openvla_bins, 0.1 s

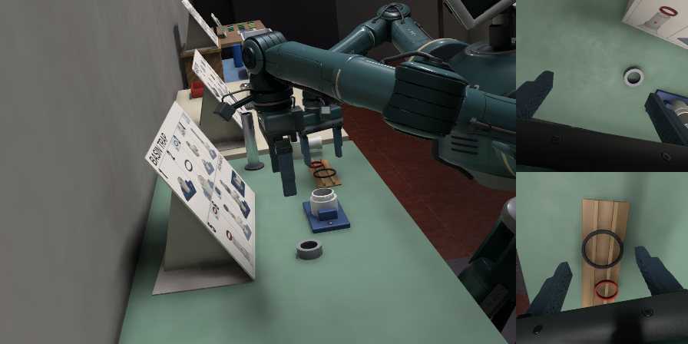R 163 -39 1541, 15 93 34, -92 25 -30, 76. L 43 7 1037, 15 93 34, -13 -32 94, 110. Base. Camera 569, -15 -93 -34

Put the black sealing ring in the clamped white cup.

128 129 128 128 130 128 176 128 128 128 128 128 128 255 128 128 128
